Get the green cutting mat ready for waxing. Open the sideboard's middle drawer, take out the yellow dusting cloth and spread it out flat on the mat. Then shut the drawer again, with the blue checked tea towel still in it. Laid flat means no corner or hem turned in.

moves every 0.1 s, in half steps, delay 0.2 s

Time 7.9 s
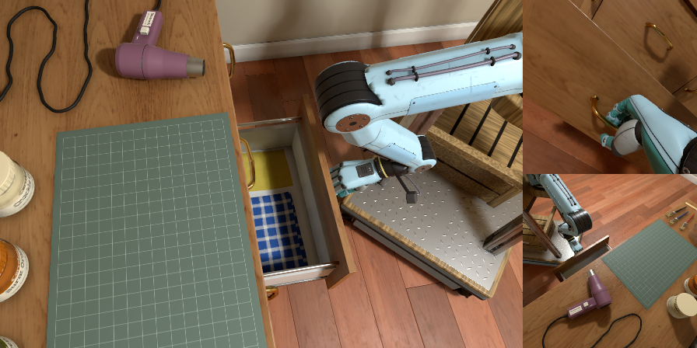C566 R562753349469595495407469483017t515531624i521563625m504563625r488564622l472565609e541643349

R520432519497496497500t500489500i500515499m500511500r501509499l501513500
R512422536491490495500t500489500i500512501m500511500r500516501l500515500
R502416562486482489500t500490500m500509500r499513501l499511500
R494414579481476485500r499508501e488402547
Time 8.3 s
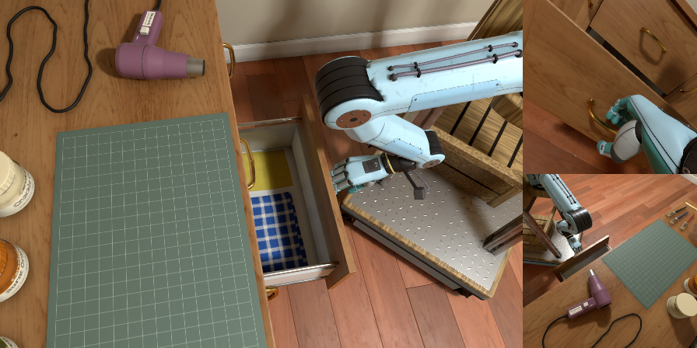C566 R565747350470595495406469483041t515520624i521576624m504575625r488571620l473575610e541638349

R490412592480472481500
R490414598478472479500
R490412598477470478500l500501499
R487414595478472479500l500502499
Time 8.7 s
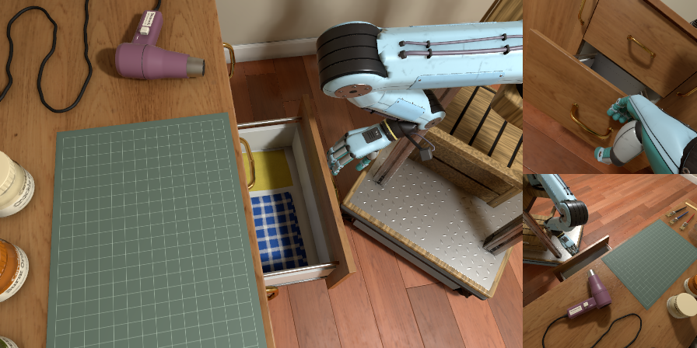C566 R565731362479596482407475473062t515508624i521586625m504585625r487586621l472588609e539623356

R471422583483476481500l500500499e512412531
R451436564490484485500l500499500e513422501
R419458530501496490500
R395478503511506494500
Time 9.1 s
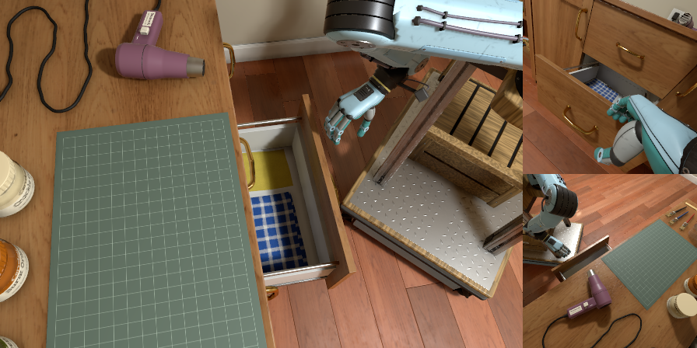C566 R563717378495594467410482461063t515508624i521586625m504585625r487586621l472589609e540606365

R382490485517512497500
R376494479520514499500
R375496478521516501500e525460410
R378502478523516499500e523474412
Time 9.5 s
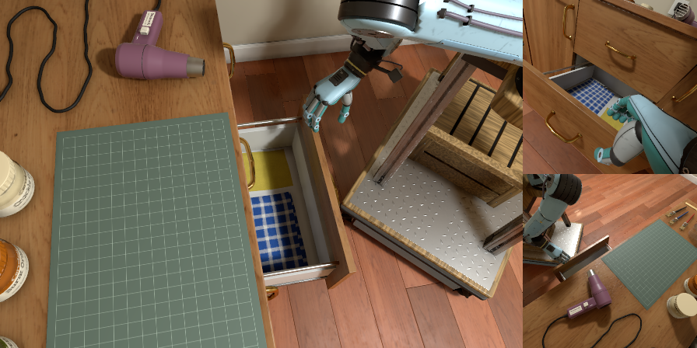C566 R547712381500596470409488461063t515508624i521586625m504585625r487586621l472588609e543595356

R386524480525520499500e518500415
R398550483527522498500e511528416
R418580485530526498500e504560421
R437592487530524498500e501578426
